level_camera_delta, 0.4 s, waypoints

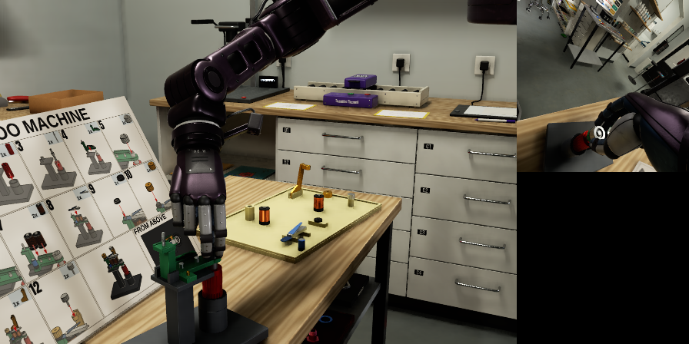R -58 273 652, 0 100 0, 12 0 -99, 17, tips 12 25 105, 20 54 105, 5 55 105, -8 34 55, -18 33 50. Base. Camera 402, 0 27 96, 100 0 0

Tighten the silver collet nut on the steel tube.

R500500499500560500484t501512496i499494498m500496498r500500497l501500497 B500500500
